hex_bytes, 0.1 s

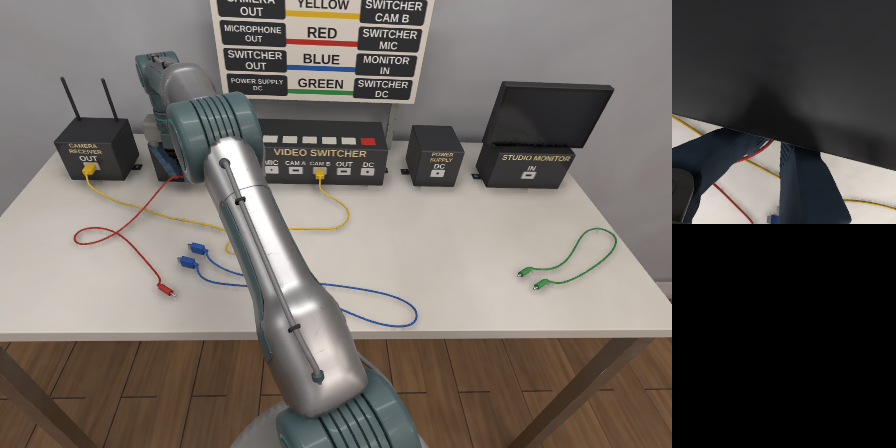R -332 594 795, 0 100 -1, 100 0 4, 10. Base. Camera 637, 4 68 73, 100 -5 0

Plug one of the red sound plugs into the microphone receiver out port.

8058007FF800800800FFF800800800
